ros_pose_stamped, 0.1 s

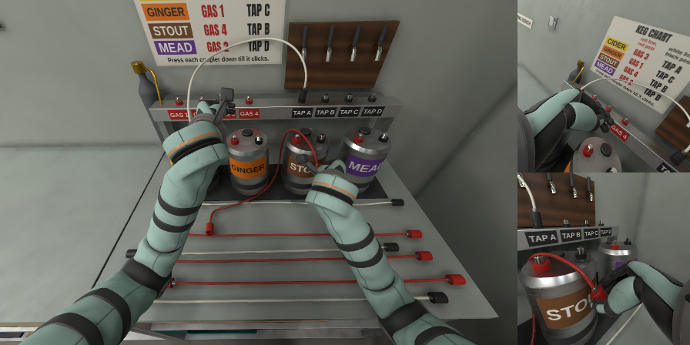R 597 -183 156, 69 25 -68, 44 -89 12, 17, tips 13 24 105, 19 53 106, 3 54 105. L 627 46 326, 78 -57 -27, -60 -80 -4, 0, tips 12 -52 98, 17 -37 102, 4 -34 100. Base. Head 0 32. Camera 216 -20 531, 70 1 -71, 0 -100 -1
right_pose: {position: {x: 0.5971, y: -0.1831, z: 0.1561}, orientation: {x: -0.888, y: -0.230, z: -0.397, w: 0.038}}
right_gripper: {position: 0.0168}
right_thumb: {thumb_x: 0.0128, thumb_y: 0.0244, thumb_z: 0.1045}
right_index: {index_x: 0.0187, index_y: 0.0532, index_z: 0.1056}
right_middle: {middle_x: 0.0034, middle_y: 0.0544, middle_z: 0.1053}
left_pose: {position: {x: 0.6272, y: 0.0457, z: 0.3262}, orientation: {x: 0.752, y: -0.262, z: 0.579, w: 0.176}}
left_gripper: {position: 0.0000}
left_thumb: {thumb_x: 0.0118, thumb_y: -0.0518, thumb_z: 0.0981}
left_index: {index_x: 0.0175, index_y: -0.0366, index_z: 0.1019}
left_middle: {middle_x: 0.0042, middle_y: -0.0339, middle_z: 0.1004}
base: {forward: 0.0000, left: 0.0000, turn_left: 0.000}
head: {pan: -0.001, tilt: 0.557}

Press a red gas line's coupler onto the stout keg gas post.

right_pose: {position: {x: 0.5970, y: -0.1830, z: 0.1563}, orientation: {x: -0.888, y: -0.230, z: -0.398, w: 0.038}}
right_gripper: {position: 0.0018}
right_thumb: {thumb_x: 0.0146, thumb_y: 0.0419, thumb_z: 0.0989}
right_index: {index_x: 0.0176, index_y: 0.0413, index_z: 0.1018}
right_middle: {middle_x: 0.0032, middle_y: 0.0485, middle_z: 0.1034}
left_pose: {position: {x: 0.6272, y: 0.0459, z: 0.3262}, orientation: {x: 0.752, y: -0.262, z: 0.579, w: 0.176}}
left_thumb: {thumb_x: 0.0179, thumb_y: -0.0714, thumb_z: 0.0833}
left_index: {index_x: 0.0156, index_y: -0.0211, index_z: 0.0913}
left_middle: {middle_x: 0.0041, middle_y: -0.0298, middle_z: 0.0977}
